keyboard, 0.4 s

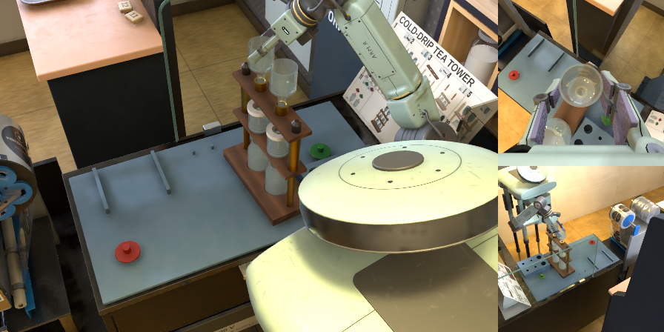R 31 707 980, -51 80 31, 52 0 86, 57. Base. Camera 1111, 0 74 67, 100 0 0

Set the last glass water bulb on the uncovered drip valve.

> w1 z15
